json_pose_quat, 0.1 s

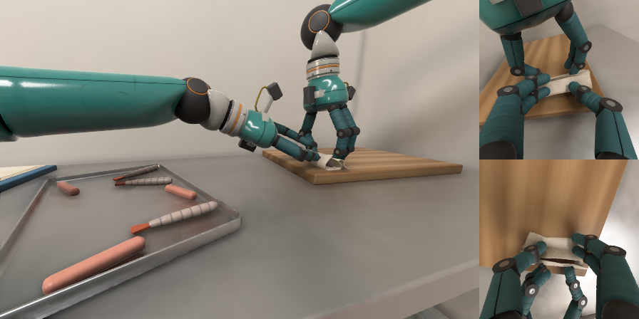R 496 -317 892, -6 -10 -99, -99 -15 8, 39, tips 0 -28 146, 12 27 146, -12 28 148. L 497 -270 899, -6 -92 -38, -96 16 -25, 28, tips 0 23 145, 12 -22 147, -12 -22 147. Base. Head -18 12. Camera 184 -28 959, 93 -30 -21, -31 -95 0
{"right": {"position": [0.496, -0.317, 0.892], "rotation": [0.059, 0.757, -0.650, 0.009], "gripper": 0.039, "thumb": [0.000, -0.028, 0.146], "index": [0.012, 0.027, 0.146], "middle": [-0.012, 0.028, 0.148]}, "left": {"position": [0.497, -0.270, 0.899], "rotation": [0.350, 0.482, -0.677, 0.432], "gripper": 0.028, "thumb": [0.000, 0.023, 0.145], "index": [0.012, -0.022, 0.147], "middle": [-0.012, -0.022, 0.147]}, "base": [0.000, 0.000, 0.000], "head": [-0.313, 0.209]}

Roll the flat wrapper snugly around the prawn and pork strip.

{"right": {"position": [0.496, -0.312, 0.896], "rotation": [0.062, 0.757, -0.650, 0.001], "gripper": 0.040, "thumb": [0.000, -0.029, 0.146], "middle": [-0.012, 0.029, 0.147]}, "left": {"position": [0.497, -0.272, 0.899], "rotation": [0.350, 0.482, -0.676, 0.433]}}
